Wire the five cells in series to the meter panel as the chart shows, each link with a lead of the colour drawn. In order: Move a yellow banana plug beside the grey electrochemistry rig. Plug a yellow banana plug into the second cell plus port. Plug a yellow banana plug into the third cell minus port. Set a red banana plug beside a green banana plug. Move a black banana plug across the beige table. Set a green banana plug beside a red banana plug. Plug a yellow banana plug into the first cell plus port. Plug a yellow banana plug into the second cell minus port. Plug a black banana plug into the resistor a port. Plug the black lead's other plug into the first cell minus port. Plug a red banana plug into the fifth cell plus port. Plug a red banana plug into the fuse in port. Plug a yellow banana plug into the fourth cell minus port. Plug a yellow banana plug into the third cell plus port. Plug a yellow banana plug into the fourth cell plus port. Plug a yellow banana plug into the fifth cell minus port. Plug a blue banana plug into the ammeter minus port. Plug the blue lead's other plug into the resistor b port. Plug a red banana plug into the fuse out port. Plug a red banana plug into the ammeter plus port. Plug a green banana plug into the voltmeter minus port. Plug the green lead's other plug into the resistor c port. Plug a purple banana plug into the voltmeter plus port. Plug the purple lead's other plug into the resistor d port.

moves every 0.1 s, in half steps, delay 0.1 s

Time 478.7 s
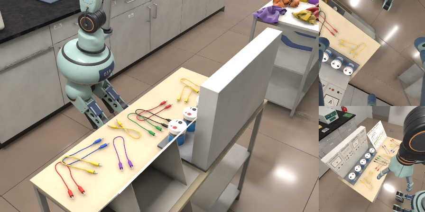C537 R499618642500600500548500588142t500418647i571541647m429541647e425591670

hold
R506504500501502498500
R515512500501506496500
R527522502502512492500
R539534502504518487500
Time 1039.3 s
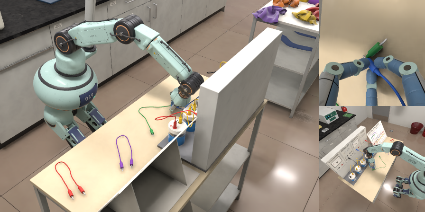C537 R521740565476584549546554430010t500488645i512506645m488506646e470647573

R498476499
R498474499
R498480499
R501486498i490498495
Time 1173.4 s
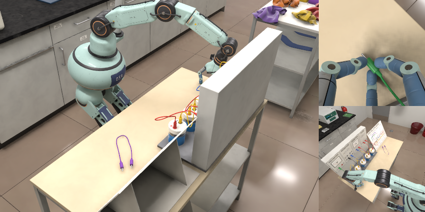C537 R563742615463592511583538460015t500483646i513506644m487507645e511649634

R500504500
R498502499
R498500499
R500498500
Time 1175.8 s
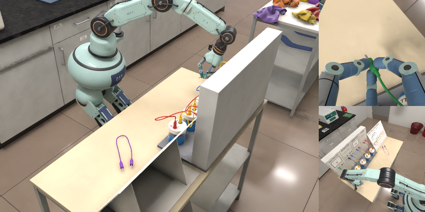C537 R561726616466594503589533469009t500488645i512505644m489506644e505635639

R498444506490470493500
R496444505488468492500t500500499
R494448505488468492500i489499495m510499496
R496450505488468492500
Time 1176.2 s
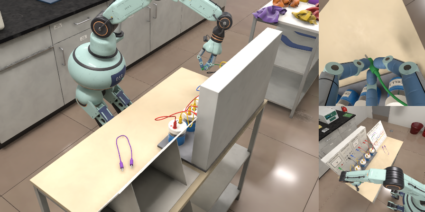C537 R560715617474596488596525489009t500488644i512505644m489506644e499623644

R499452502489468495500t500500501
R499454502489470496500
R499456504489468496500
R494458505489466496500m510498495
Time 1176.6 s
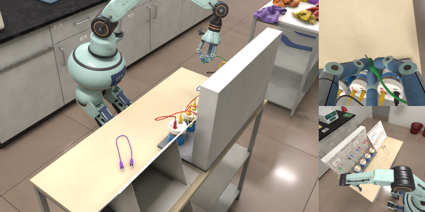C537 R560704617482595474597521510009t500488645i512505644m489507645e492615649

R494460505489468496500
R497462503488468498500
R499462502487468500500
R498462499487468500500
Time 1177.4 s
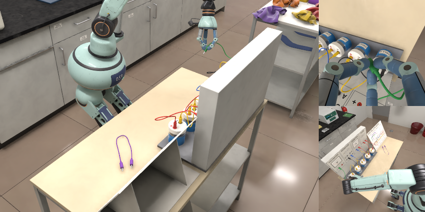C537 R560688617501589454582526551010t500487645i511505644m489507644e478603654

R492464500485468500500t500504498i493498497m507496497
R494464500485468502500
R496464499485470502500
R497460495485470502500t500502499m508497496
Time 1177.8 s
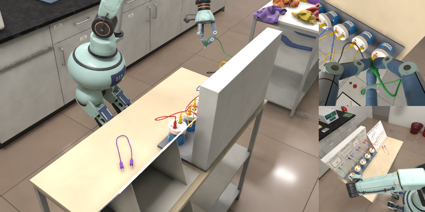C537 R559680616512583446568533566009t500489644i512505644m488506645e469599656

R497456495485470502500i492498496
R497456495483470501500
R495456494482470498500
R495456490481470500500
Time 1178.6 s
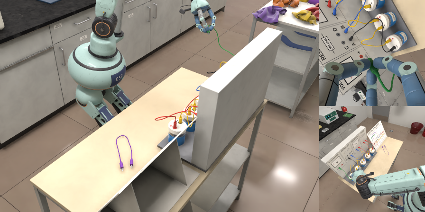C537 R558662612537568436534554577009t500489644i512504644m488506645e453593657

R499474483477474506500
R500478481476474509500t500501499
R500482479478474510500
R499488475477476512500m509498495
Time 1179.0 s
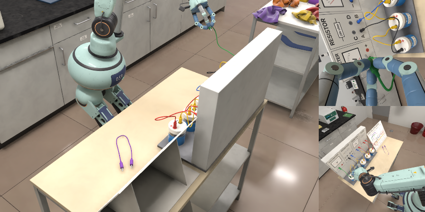C537 R558657608545560434516568572009t500489644i512505644m488506645e448592657

R500492473477478514500
R501492469477478514500
R501494465477480514500t500501500
R500494460476480516500
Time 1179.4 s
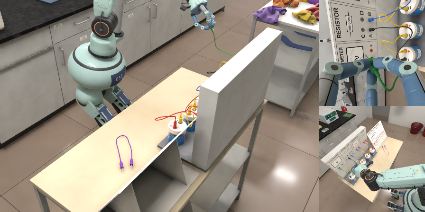C537 R559655601550553432497580560009t500488644i512505644m489506644e446591657

R502494459476480516500i491500497
R505496458476482516500
R507500456476482518500
R512500455476482518500i491499496
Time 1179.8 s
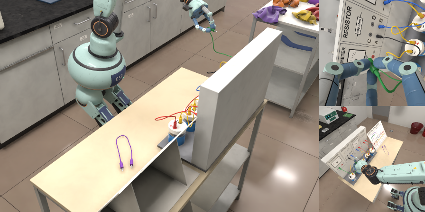C537 R560654592554548431479587544009t500489644i512505645m489507644e448592656

R514500454476482518500
R516508455478482518500
R519516452480482519500m510498496
R526526449479482521500
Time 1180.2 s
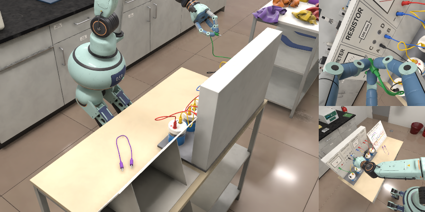C537 R563656581557544431461589525009t500489644i512505644m489507644e453593654

R532534449481484521500i490499496
R537544447483486520500m510498495
R541550443486486519500
R542554446491490516500t500499500
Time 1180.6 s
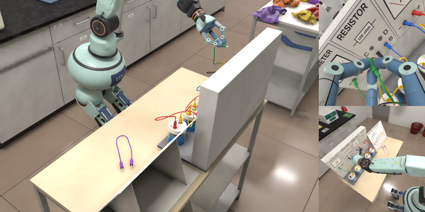C537 R571665569558545432445583509009t500489644i512505645m489507645e465598647

R540556454495494511500i490499495
R538556464498496508500
R536552471501498504500t500503499i493498497m506496497
R529542480501500503500i493498497
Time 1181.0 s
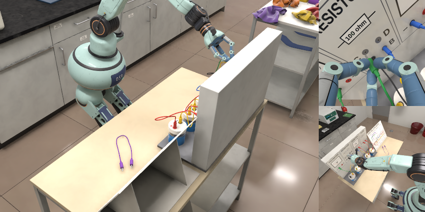C537 R580677561557548433439579505009t500488644i511505644m488506645e477606640

R519530487
R508512494m508497496
hold
Rm508498496
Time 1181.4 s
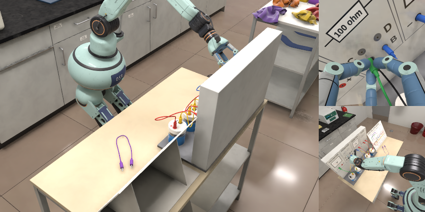C537 R582681559556548433439579505008t500489644i511505644m488506645e480609638

hold
hold
R502500501500498500500
R504500499499494497500i492498496
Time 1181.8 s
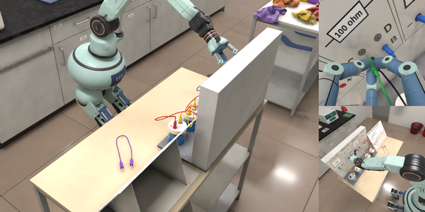C537 R582681559557548433439579505008t500489644i512505644m488506645e480609638

R509500497499492497500
R510500495499494497500
hold
R503500499498498499500m508498496
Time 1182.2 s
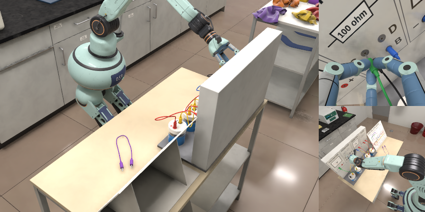C537 R584681558560546435440580502008t500489644i511504644m488506645e480609637

hold
R500500500i492499496
hold
hold
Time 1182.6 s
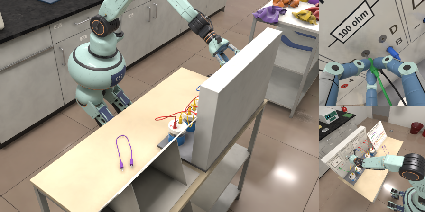C537 R584681558561546435440580501008t500489644i511505644m488506645e480610637

hold
Ri492499497
R501500498m509499496
R501500496
R503500497
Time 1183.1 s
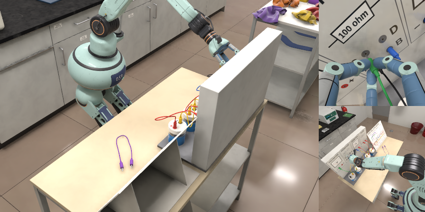C537 R584681558561546435440580501008t500489644i512505645m489507645e480610637

R503498497t500501499i491499496m508498496
R503500497
R505502497
R505502497
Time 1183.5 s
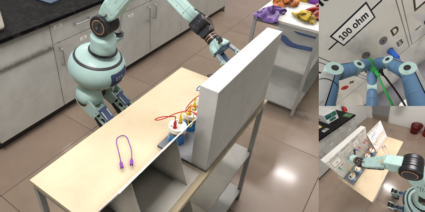C537 R585681557561546435440580501008t500489644i512505645m489507645e481610636

R506500495
hold
R503500499
hold
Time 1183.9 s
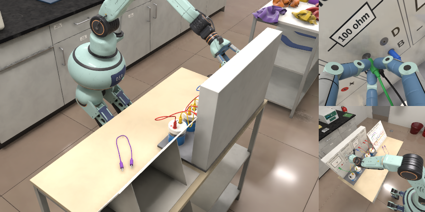C537 R585681557560546435440580501008t500489643i511505644m488507645e481611636

Rm509498496
hold
Rt500506497i485495491m515494491
R503500499t500512493i478490485m523490485
R503500497i477490484m523489484
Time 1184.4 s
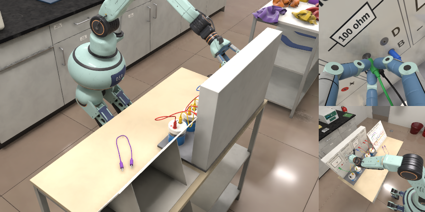C537 R586681557560546435440580501007t500490643i511505644m489507644e481611636

R505500497
R505500497t500510495i477491485
R505500497t500509495i477492485m523490485
R506500495
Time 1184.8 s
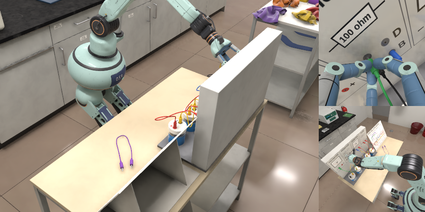C537 R586681557561546435440580501006t500492642i511504643m489506644e482611636

R506500495
R506500495
R506500495
R506502495
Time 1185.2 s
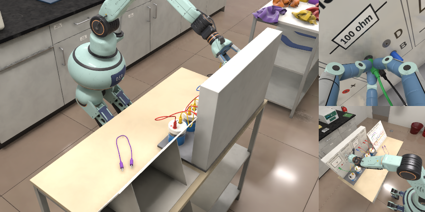C537 R587680556560546435440580501006t500492642i511504643m489507644e482612636

R508502494m523490484
R510500495
R511500493i477492485
R511502493t500508496
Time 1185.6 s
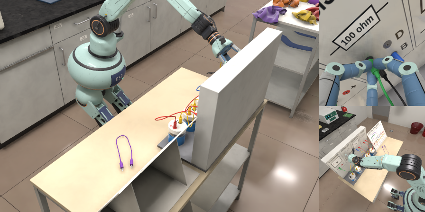C537 R587680556560546435440580501005t500492642i511505643m489507644e483612635

R511502493i476492485m523489484
R513502493
R513502493
R513502493i477493485m524489484
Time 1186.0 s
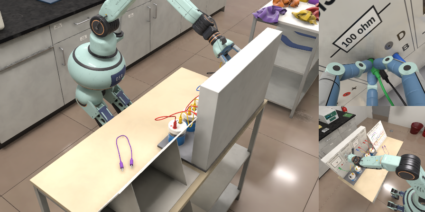C537 R588680555560546435440580501005t500493642i511505644m489508644e484613635

R513502492t500507496m523489484
R513502492
R503504499500500500500t500509494i479488486m520486486
R503504499
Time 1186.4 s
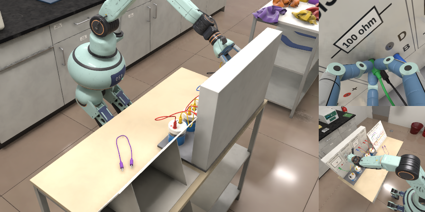C537 R589680555560546435440580501005t500494642i511506643m489508644e483613635

hold
Ri479490487m521488486
hold
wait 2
R503502499
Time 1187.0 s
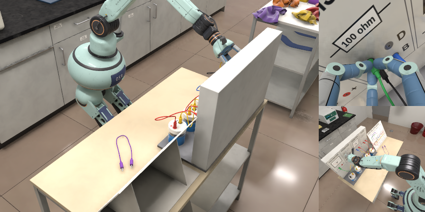C537 R588680555560546435440580501005t500493642i511505643m489507644e483613635

hold
R501502498
hold
hold
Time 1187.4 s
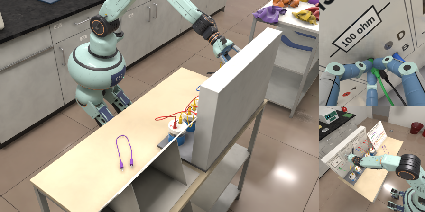C537 R588681555560546435440580501005t500493642i511504644m489507644e483612635

hold
R500500500
hold
R499500502
hold
R497500501i479492486m521490486
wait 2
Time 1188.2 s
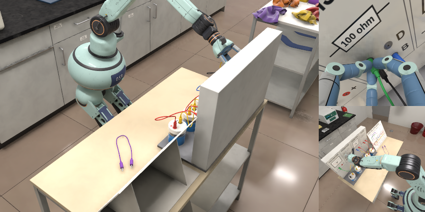C537 R588681555560546435440580501005t500492642i511504644m489506644e483612635

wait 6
Rt500506497i488496494m511495494
Rt500499500i499500500m501500500
Rt500498500i502501500m498501500
R499502502
Rm500500499
hold
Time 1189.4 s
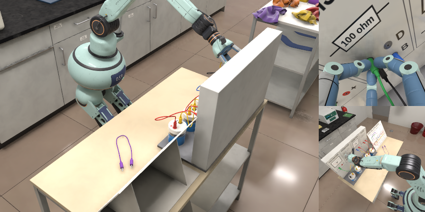C537 R588681555560546435440580501010t500490643i513505644m487507644e483612635

R500500500i499500500
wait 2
R499500502t500498500i501502500m498502500
R497500503t500497500i501502499
R495500503i501502499
R494500505t500499500m499500500
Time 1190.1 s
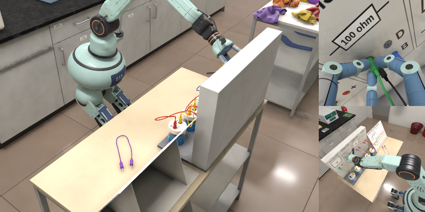C537 R587681556560546435440580501014t500488642i514506644m485509644e482612636

R495496511502498501500t500499501i501500501
R492490520t500495502i503502502m498501501
R477480535506496502500t500495502
R460472546508494500500t500495502i502502501
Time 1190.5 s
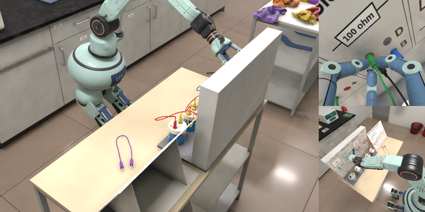C537 R586679559561547436440580501018t500485644i516508645m484509645e479608638

R443466547508496500500t500496502i502502501m498501501
R438470539506498500500t500497502i502502501m498501501
R459482523t500497501m498501501
R485496508504500501500
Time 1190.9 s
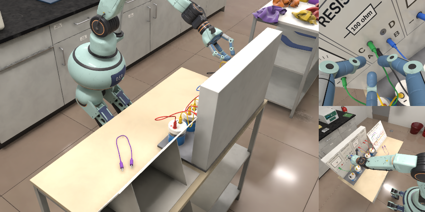C537 R574673569563550440440580503025t500480646i518510646m482510646e468600644

hold
R501502498
hold
R494498500
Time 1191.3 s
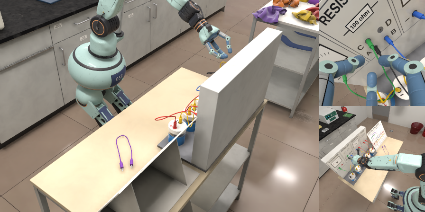C537 R574673569563551441440580505027t500478646i519510646m481511646e468600644

R461490496501502498500t500503499i495498498m504497498
R427482492503506499500t500499500i500501500m499500500
R410482485504508499500t500504499i495497498m505497498
R411492477506510502500t500508497i490494496m510495496
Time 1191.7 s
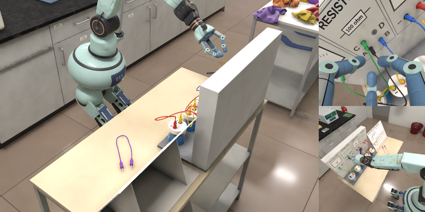C537 R563670568561551440440580507024t500479646i517510645m483510645e459596648

R418506466508512502500t500512495i486492493m514492493
R423514457508514502500t500497501i504502502m496502502
R429518453506516502500t500493503m492505504
R430520449506516502500t500492504
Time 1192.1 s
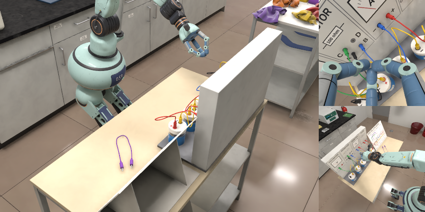C537 R546671560556555437441579516010t500485644i510506643m489506643e454594649

R433520448506516502500m496503502
R434518444506516502500
R432522441506516502500
R434526442506516502500
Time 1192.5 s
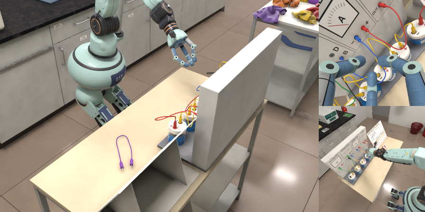C537 R531674548548558434443578527024t500479647i517510646m483510646e453594647

R437526441506516502500
R438524437506516500500
R442526436506516500500
R444528437506516500500
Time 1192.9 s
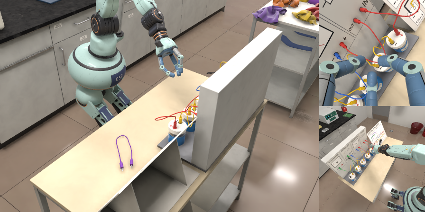C537 R517680535540562432446576537024t500479647i517510646m483510646e455596641

R444534437507516498500
R442536438507514498500
R442538438505514497500
R444538439505512497500
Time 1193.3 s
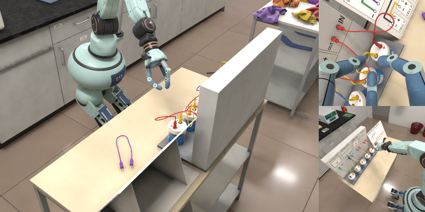C537 R504687521533565432452574547024t500479647i517510646m483510646e456600631

R448540438505512497500
R451544435505512497500
R454544438505510497500
R454544438504510495500
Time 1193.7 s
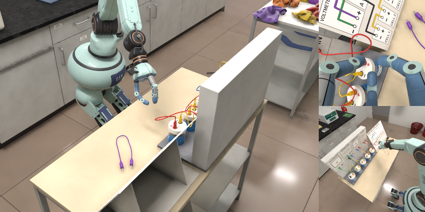C537 R493697508529567432458573554024t500479647i518510646m483510646e456606619

R455546436504510495500
R459550435504508495500
R463552438504506495500
R465552439504506495500
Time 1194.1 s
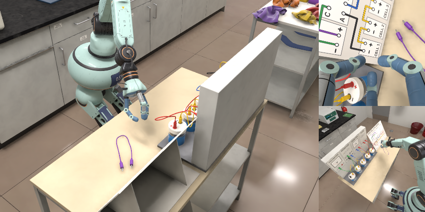C537 R483708494527569433464572559024t500479647i518510646m483510646e454616605

R468550440502506494500
R473552439500504494500
R479554441500502494500
R486550445500502494500
